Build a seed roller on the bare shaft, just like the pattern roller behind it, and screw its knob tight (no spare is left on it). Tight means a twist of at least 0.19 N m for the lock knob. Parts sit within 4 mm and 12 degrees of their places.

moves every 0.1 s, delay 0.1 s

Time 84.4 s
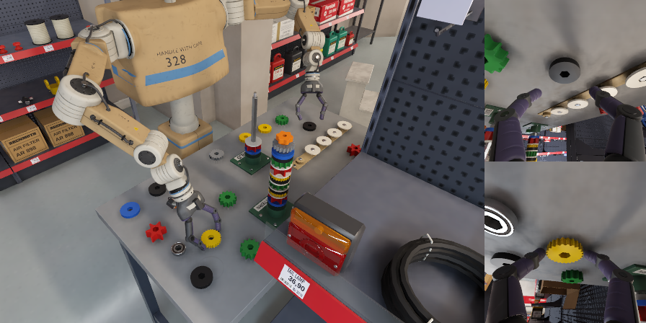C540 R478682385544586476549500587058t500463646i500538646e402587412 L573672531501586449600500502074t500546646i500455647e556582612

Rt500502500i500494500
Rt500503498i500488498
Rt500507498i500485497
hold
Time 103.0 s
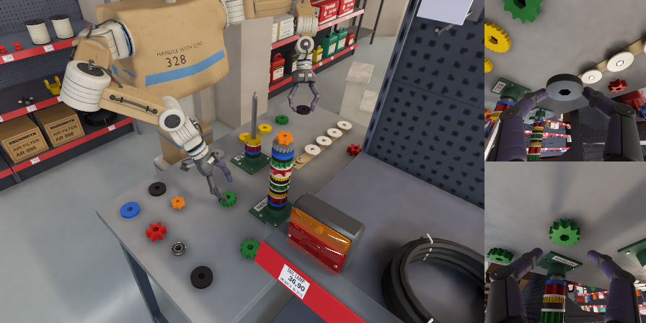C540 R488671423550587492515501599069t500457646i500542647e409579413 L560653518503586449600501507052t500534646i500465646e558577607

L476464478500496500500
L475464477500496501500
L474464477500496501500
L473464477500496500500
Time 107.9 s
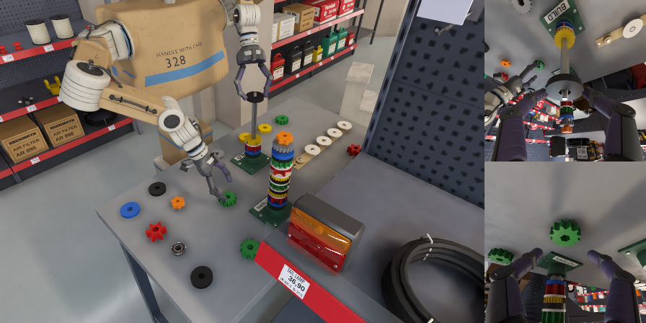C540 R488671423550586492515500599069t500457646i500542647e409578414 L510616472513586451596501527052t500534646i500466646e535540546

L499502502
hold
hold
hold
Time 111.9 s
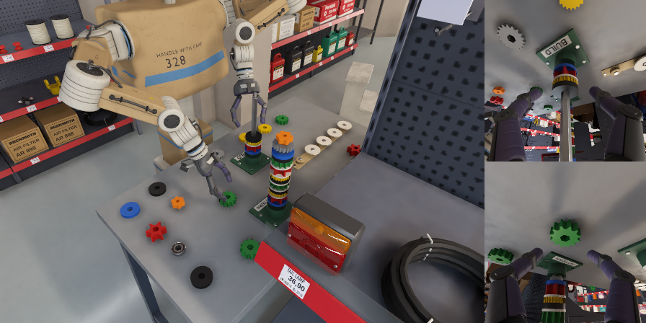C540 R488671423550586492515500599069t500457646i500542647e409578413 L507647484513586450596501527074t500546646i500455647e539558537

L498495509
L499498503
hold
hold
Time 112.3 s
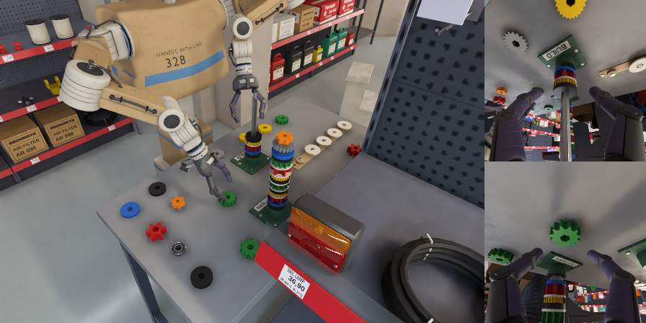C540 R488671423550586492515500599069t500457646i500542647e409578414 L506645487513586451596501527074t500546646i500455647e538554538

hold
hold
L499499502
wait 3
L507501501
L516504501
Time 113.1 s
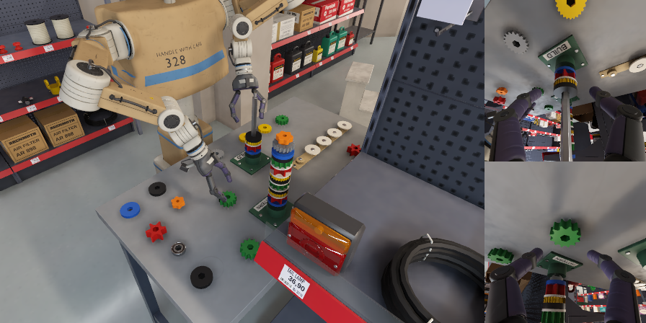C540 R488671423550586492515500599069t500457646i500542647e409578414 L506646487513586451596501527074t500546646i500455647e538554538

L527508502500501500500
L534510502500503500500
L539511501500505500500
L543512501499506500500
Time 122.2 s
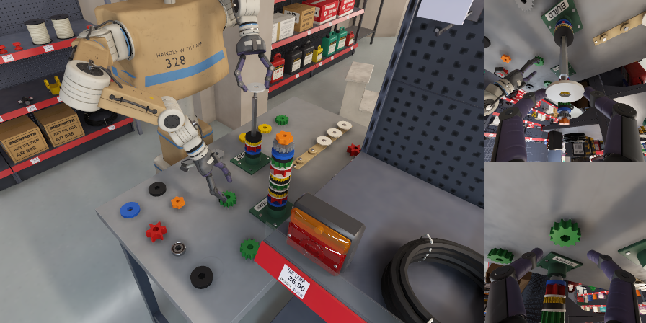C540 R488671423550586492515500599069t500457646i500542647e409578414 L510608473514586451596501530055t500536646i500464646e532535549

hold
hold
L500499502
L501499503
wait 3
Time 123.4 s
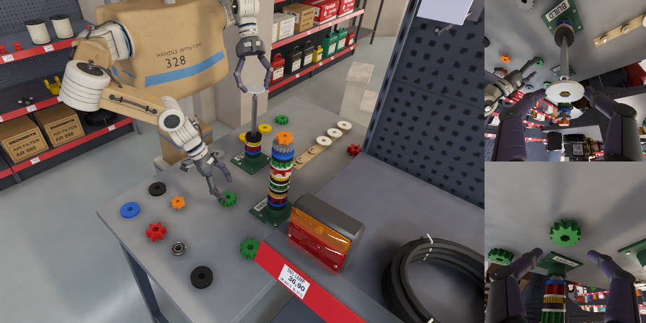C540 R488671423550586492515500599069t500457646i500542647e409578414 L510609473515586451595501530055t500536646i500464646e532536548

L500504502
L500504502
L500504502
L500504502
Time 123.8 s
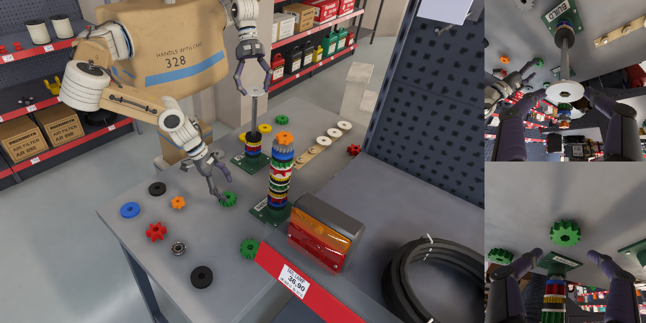C540 R488671423550586492515500599069t500457646i500542647e409578414 L510611473515586451595501531055t500536646i500464646e532537547

L500504502
L499504501
L499505501
L499505502
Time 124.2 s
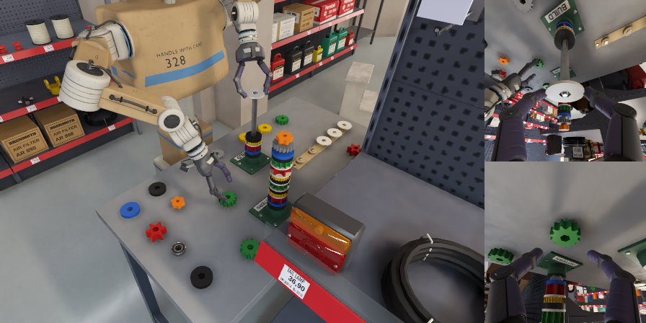C540 R488671423550586492515500599069t500457646i500542647e409578414 L510614473515586451595501531055t500536646i500464646e532538546

L500505502
L500504502
L500504502e499501498
L499504502
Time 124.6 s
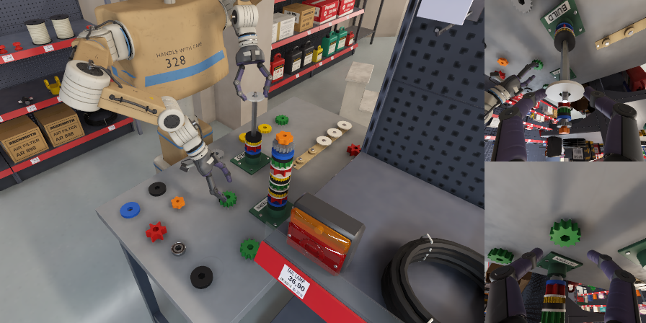C540 R488671423550586492515500599069t500457646i500542647e409578414 L510616473515586451595501531055t500536646i500464646e533539545

L500502502
hold
hold
L500500501
L500505502
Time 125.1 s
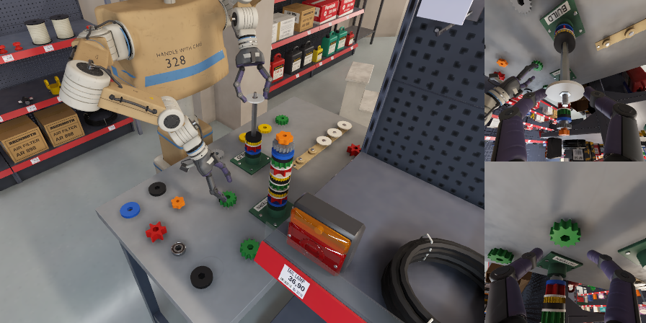C540 R488671423550586492515500599069t500457646i500542647e409578414 L510617473515586451595501531055t500536646i500464646e533539545

L499511502
L499518502
L500523502
L500525502
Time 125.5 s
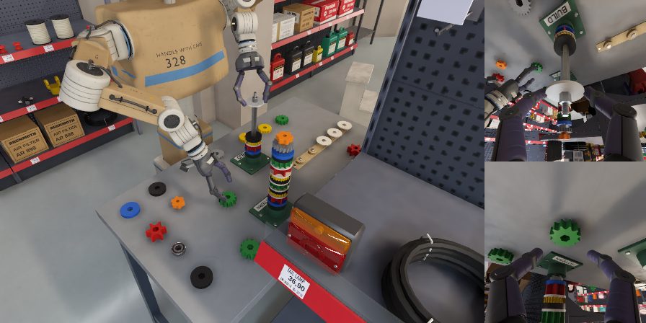C540 R488671423550586492515500599069t500457646i500542647e409578414 L510622473515586451595501531055t500536646i500464646e533542543

L500525502
L499525502
L498526502
L499526502
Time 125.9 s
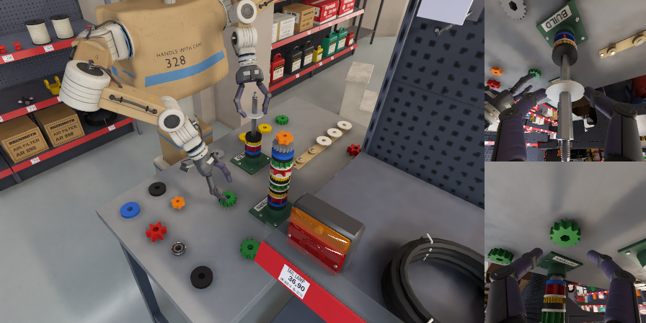C540 R488671423550586492515500599069t500457646i500542647e409578414 L510633473515586451595501531055t500536646i500464646e535548539

L500525502e501516491
L500525502
L499524501
L500522502
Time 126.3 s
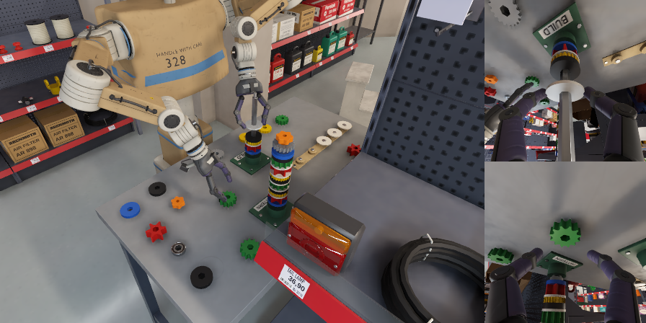C540 R488671423550586492515500599069t500457646i500542647e409578414 L510644473515586451595501531055t500536646i500465646e535555535

L500518502
L500514502
L500509501
hold
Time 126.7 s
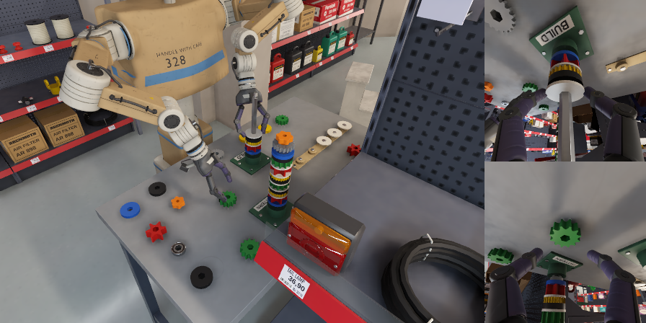C540 R488671423550586492515500599069t500457646i500542647e409578414 L510652473515586451595501531055t500536646i500465646e536561533

hold
L500499502
hold
Lt500493499i500510498
Lt500498500i500504500
Lt500501500i500499500
Lt500503500i500497500
Lt500505500i500495500
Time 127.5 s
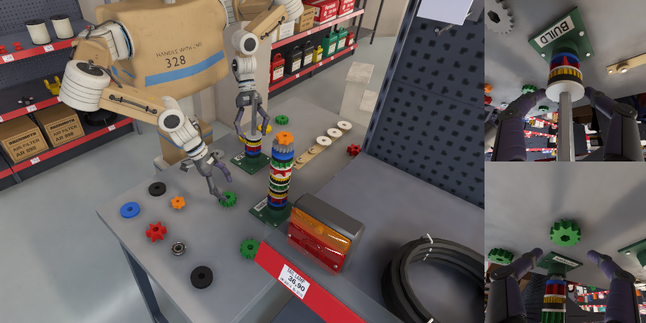C540 R488671423550586492515500599069t500457646i500542647e409578414 L510654473515586451595501531057t500537646i500463647e536562533

Lt500509500i500491500
Lt500507500i500493500
Li500496500
L499498502
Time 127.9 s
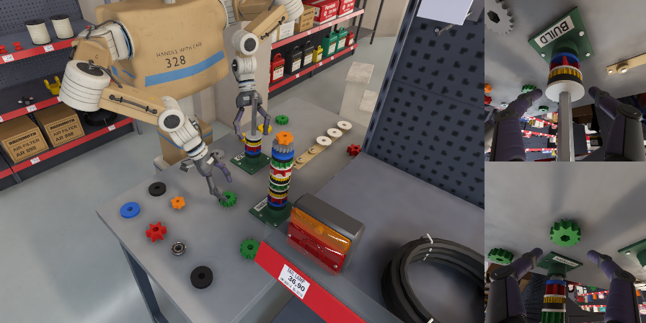C540 R488671423550586492515500599069t500457646i500542647e409578414 L510654473515586451595501531073t500545646i500455647e536562533

L498496506
L497493510
L495491516
L494489519
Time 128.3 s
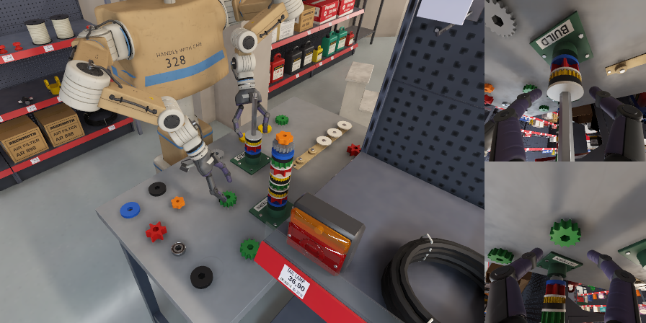C540 R488671423550586492515500599069t500457646i500542647e409578414 L509652475515586451595501531074t500546646i500455647e536561533

L493487521
L493486522
L493486523
L494488520e496485505
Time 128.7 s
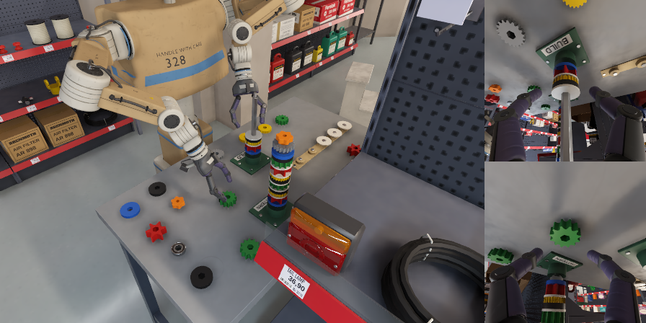C540 R488671423550586492515500599069t500457646i500542647e409578414 L506647483515586451595501531074t500546646i500455647e536556535

L496492514
hold
hold
hold
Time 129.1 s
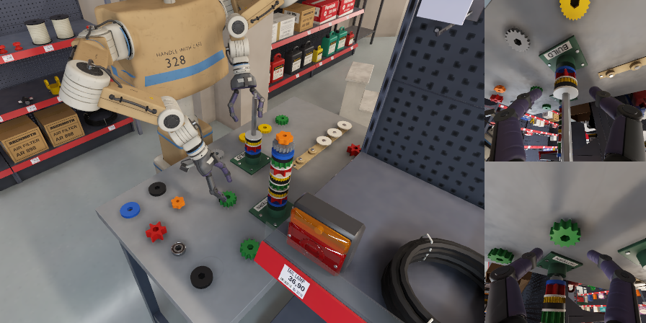C540 R488671423550586492515500599069t500457646i500542647e409578414 L505645488515586451595501531074t500546646i500455647e535552536

L508501503
L517503505
L528506507
L535508508
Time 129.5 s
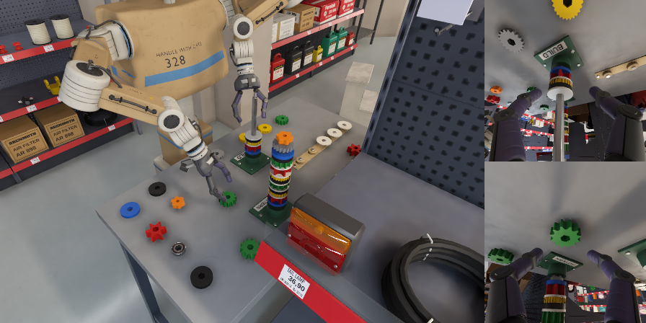C540 R488671423550586492515500599069t500457646i500542647e409578414 L510646488515586451595501531074t500546646i500455647e538553539

L541509509500501500500
L545510510500502500500
L547510510500502500500
L548510510499502500500e523519546
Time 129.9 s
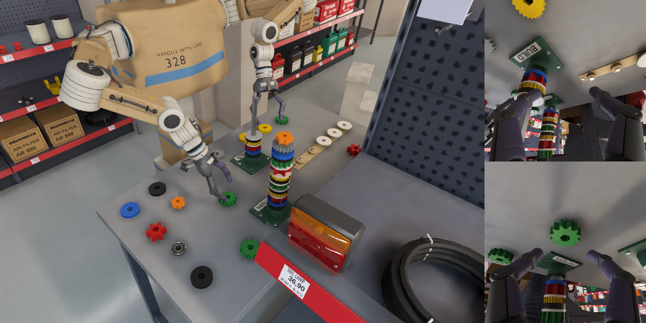C540 R488671423550586492515500599069t500457646i500542647e409578414 L527650492514586452596501529074t500546646i500455647e551561554

L548510510499503500500
L547511510
L548511510500503499500
L547511510500503499500
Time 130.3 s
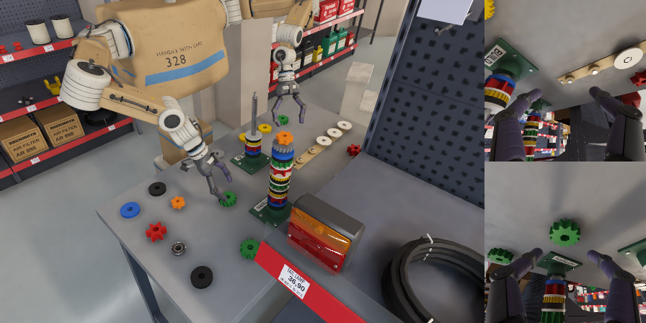C540 R488671423550586492515501599069t500457646i500542647e409578414 L547655495512586451597502526074t500546646i500455647e559568572

L547511510500503499500
L546511510499502500500
L545511509499502500500
L543511509e501508503
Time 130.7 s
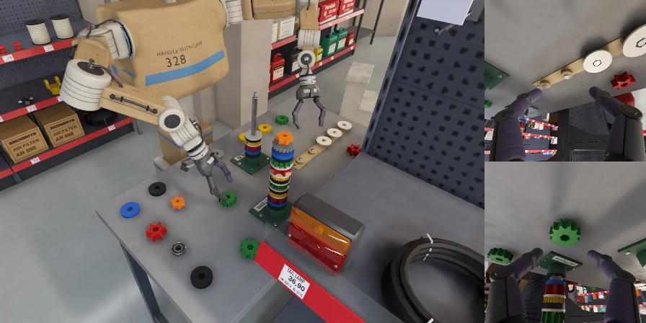C540 R488671423550586492515501599069t500457646i500542647e409578414 L567661499510586450597502522074t500546646i500455647e561573582

L538512508500501499500
L529513506
L517515505
L506512502
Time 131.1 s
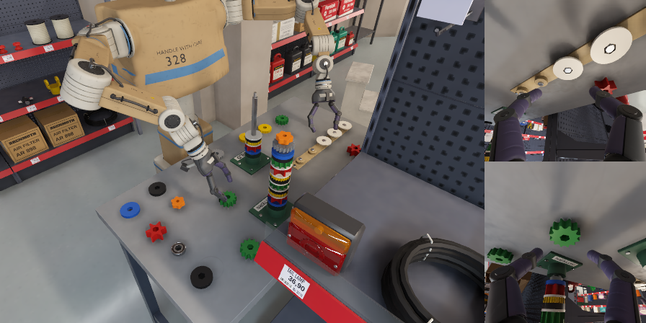C540 R488671423549587492515501599069t500457646i500542647e410577414 L581667501509586450598502521074t500546646i500455647e561577583

L500508501
hold
hold
hold
hold
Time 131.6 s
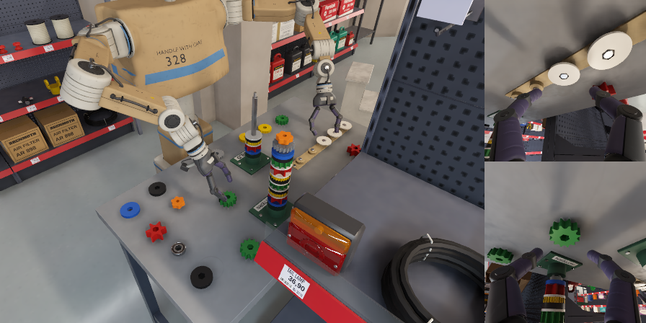C540 R488671423550587492515501599069t500457646i500542647e410577414 L582670502510586450598501521074t500546646i500455647e562579583

hold
L498498500
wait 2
L498498500
hold
R499500500
R499505499
R499510499
R499515499
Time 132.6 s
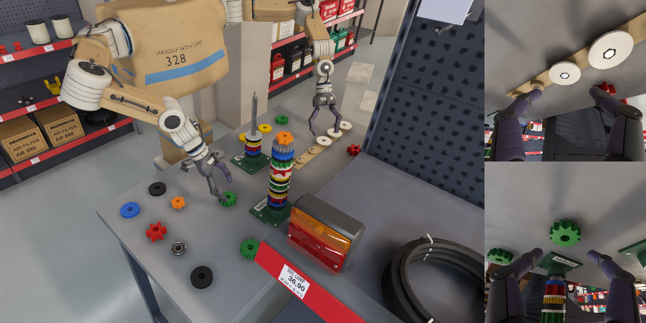C540 R488672423549587492515501599069t500457646i500542647e410578414 L582669501510586450598501521074t500546646i500455647e562579583

R499517499
R499516500
R499512500
R498507500
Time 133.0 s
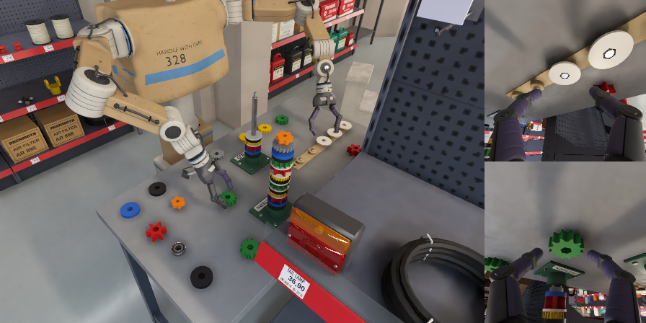C540 R488678422549587492515500599069t500457646i500542647e411583414 L582670501510586450598501521074t500546646i500455647e562579582

hold
hold
hold
Rt500506500i500494500
Rt500512500i500488500
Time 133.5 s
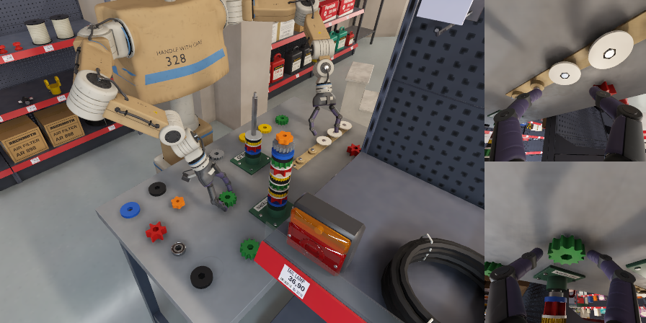C540 R488681422550587492515501599069t500457646i500542647e411585414 L582669501510586450598501521074t500546646i500455647e562579583

Rt500512500i500488500
Rt500512500i500488500
Rt500501500i500498500
Rt500504499i500493499
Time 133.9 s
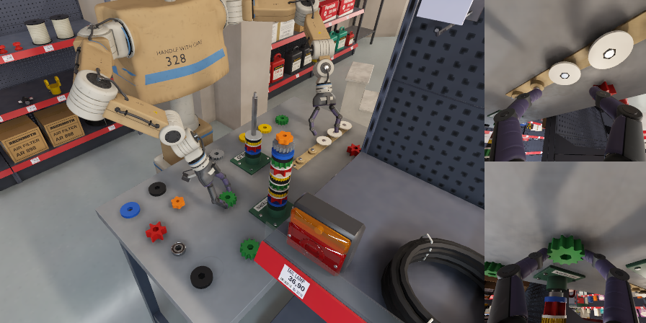C540 R488681422550587492515501599047t500469646i500532647e411585414 L582670501510586450598501521074t500546646i500455647e562579583

R499499501t500508497i500486496
Rt500511497i500484495
hold
Rt500512497i500483496
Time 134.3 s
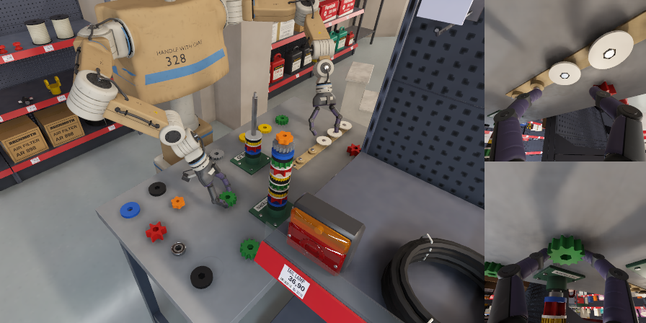C540 R488681422550587492515501599044t500470646i500530646e411585414 L582670501510586450598501521074t500546646i500455647e562579583

hold
hold
hold
hold
hold
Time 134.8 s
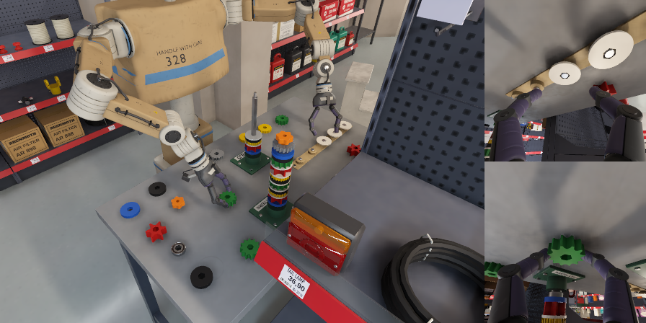C540 R488681422550587492515501599043t500471645i500530646e411585414 L582670501510586450598501521074t500546646i500455647e562579583

hold
R499497500
R499495500
R499493500
R499492500
R500488500
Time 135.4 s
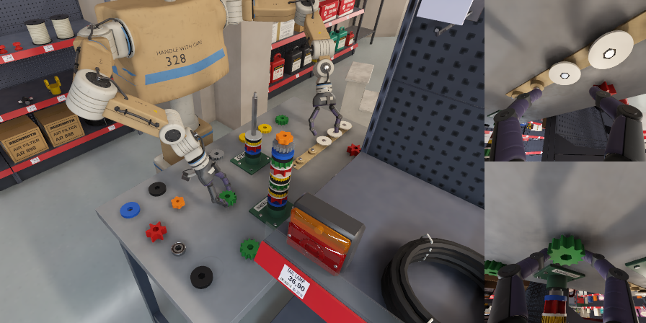C540 R488679422549587492515501599043t500471645i500530646e411584414 L582670501510586450598501521074t500546646i500455647e562579583

R500484500
R499479502
R500475504e501484500
R502471508
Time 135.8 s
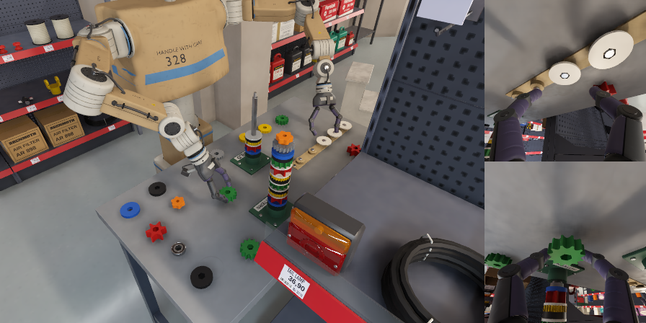C540 R489674422550586492515501599043t500471645i500530646e410580414 L582670501510586450598501521074t500546646i500455647e562579583

R504467512500499500500
R506463515500498500500
R507461516500498500500e508474506
R507459518500497500500
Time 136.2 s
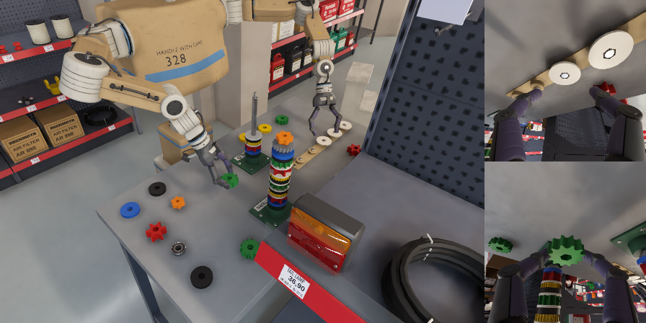C540 R490661426550586493514501599043t500471645i500530646e410572414 L582670501510586450598501521074t500546646i500455647e562579583

R507458519500497501500
R507458519501497501500
R507458519501497500500
R507458519500496500500e505473511
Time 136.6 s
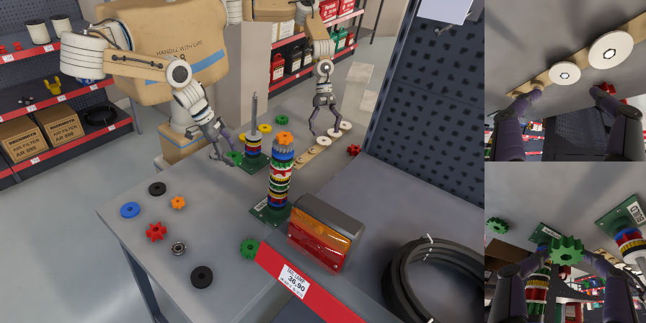C540 R494644434550586495510501600042t500471645i500530646e413560417 L582670501510586450598501521074t500546646i500455647e562579583

R507458518500496500500
R506458518500496500500
R506458518500496500500
R506458518500496500500
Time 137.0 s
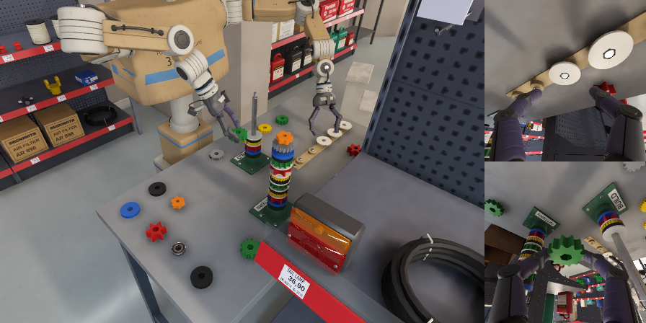C540 R497630440550586497505500600042t500471645i500530646e414550422 L582670501510586450598501521074t500546646i500455647e562579582

R507459518500497500500e505476516
R507460521500497501500
R509463525500497500500
R512472530501497500500
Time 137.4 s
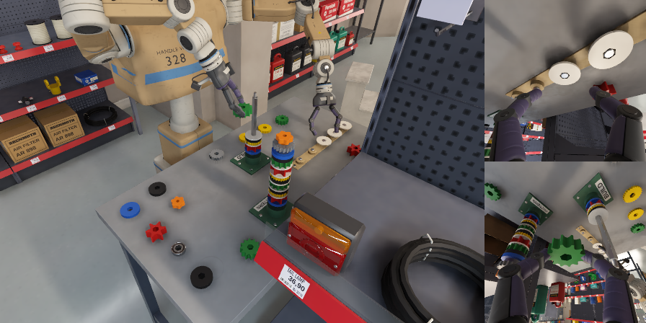C540 R500611449550587499500501600042t500471645i500530646e415540428 L582669501510586450598501521074t500546646i500455647e562579582

R514481535
R514491534
R513496533
R510500527
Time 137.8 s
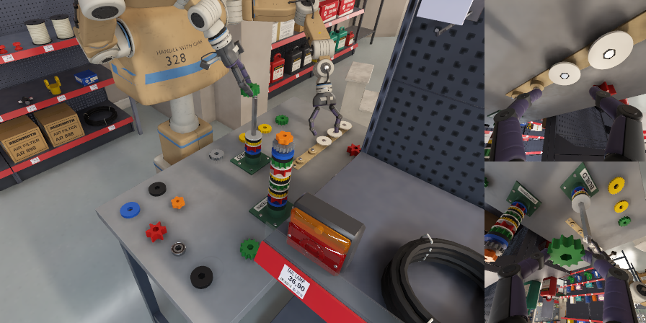C540 R506603462550587501497500600042t500471645i500530646e422535437 L582670501510586450598501521074t500546646i500455647e562579582

R508503522e515499515
R504506514
R500507506
R498505501
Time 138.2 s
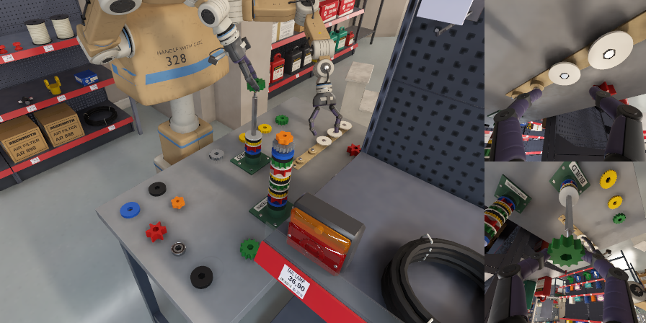C540 R510604471550587501497500600042t500471645i500530646e429534443 L582670502510586450598501521074t500546646i500455647e562579582

hold
hold
hold
R498499501
R498500502500499505500
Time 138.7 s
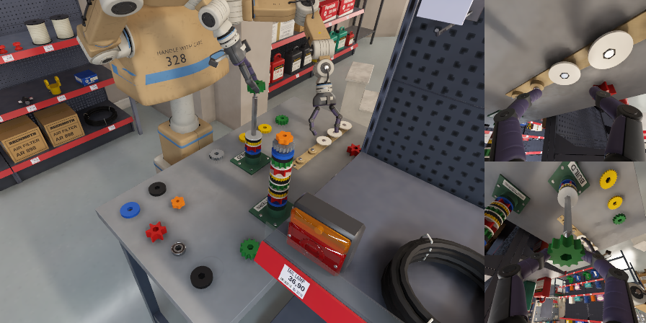C540 R510606472550587501497500600042t500471645i500530646e429534442 L582670501510586450598501521074t500546646i500455647e562579582

R498502502501499510500
R498503502501499509500
R498504501
R498504500
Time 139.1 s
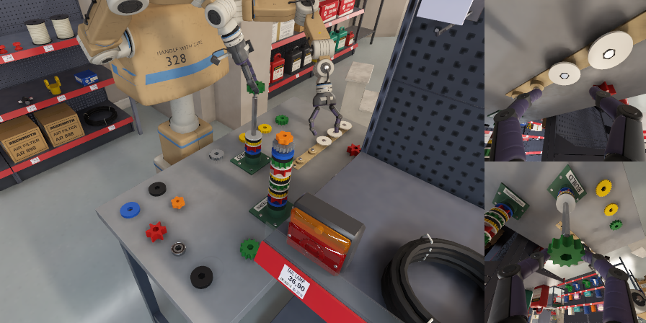C540 R510607473541591503496499600042t500471645i500530646e432534445 L582670502510586450598501521074t500546646i500455647e562579582

R497504500
R497504500
R498504500
R498504500
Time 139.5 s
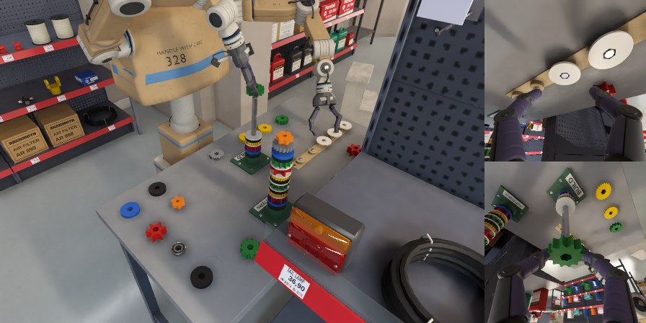C540 R510609472541591503496499600042t500471645i500530646e433535445 L582670501510586450598501521074t500546646i500455647e562579582

R498504500
R498503500
R498503500
R498504500
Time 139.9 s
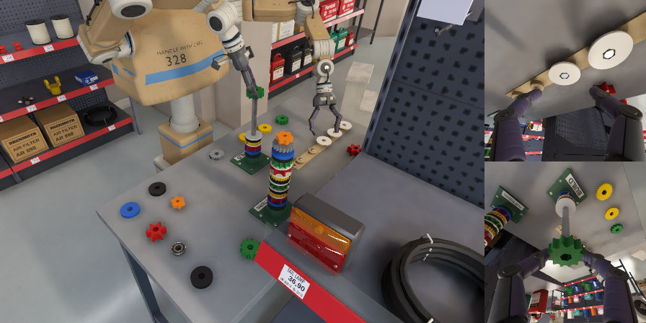C540 R510612472541591503496499600042t500471645i500530646e434537445 L582670501510586450598501521074t500546646i500455647e562579582

R498505500
R498504500
R498504500
R498504500
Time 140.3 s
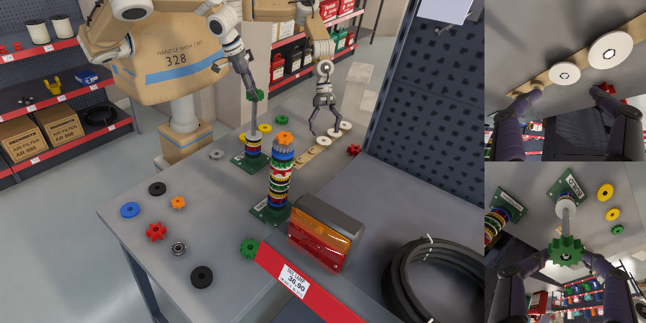C540 R510614472540591503496499600042t500471645i500530646e434538444 L582670501510586450598501521074t500546646i500455647e562579582

R498504500
hold
hold
hold
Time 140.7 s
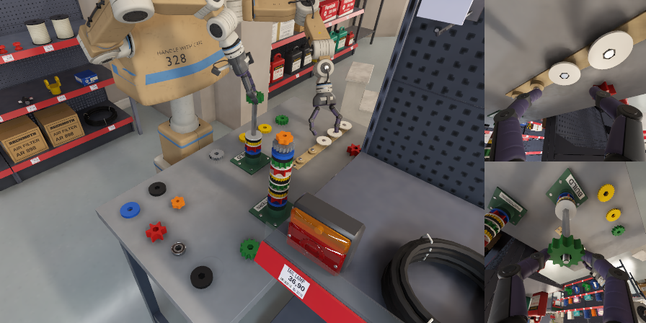C540 R510616472541591503496499600042t500471645i500530646e435539443 L582670501510586450598501521074t500546646i500455647e562579582

hold
hold
R498499500
hold
R497499500
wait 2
R498506500
R498513500500500499500
R498521500500500497500
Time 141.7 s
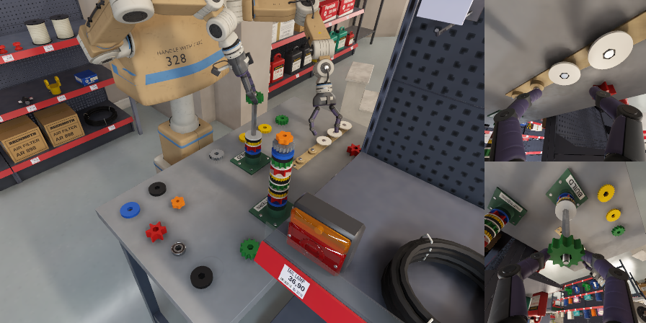C540 R510617472541591503496499600042t500471645i500530646e435539443 L582670502510586450598501521074t500546646i500455647e562579582

R497524500500500495500
R496528501500500495500
R497527501501500495500e505516492
R497527500
